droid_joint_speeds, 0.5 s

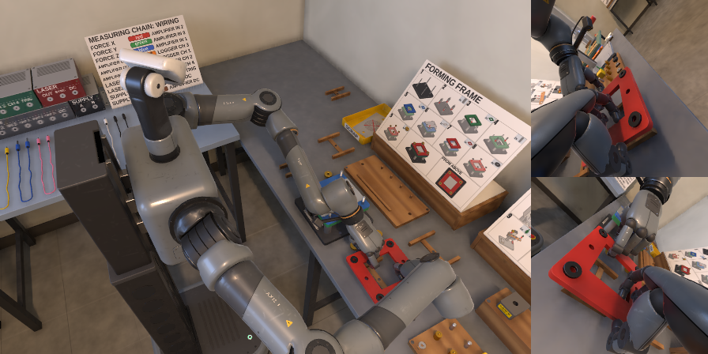R joints 27 78 -32 92 118 -62 -83, 553 -370 57, 21 3 -98, 12 99 6, 17, tips 17 24 108, 26 70 109, 6 44 67, -13 40 59. L joints 80 16 -91 91 48 -37 29, 497 -245 62, 23 -2 -97, -20 98 -7, 17, tips 17 -24 107, 26 -70 109, 6 -44 67, -13 -40 59. Torso joints 604. Base. Camera 37 -649 1014, 25 63 -74, 92 -40 -3

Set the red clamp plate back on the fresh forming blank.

[0.18, 0.15, 0.02, 0.39, -0.03, 0.04, 0.46, 0.98, 0.000, 0.000, 0.000, 0.000, 0.000, 0.000, 0.000, 0.000, -0.005, 0.000, 0.002, -0.002, 0.15, 0.50, 0.14, 0.53, 0.25, -0.12, -0.09, 0.98, 0.000, 0.000, 0.000, 0.000, 0.000, 0.000, 0.000, -0.002, -0.008, 0.000, -0.003, -0.004, 0.004, 0.000, 0.000, -0.002]
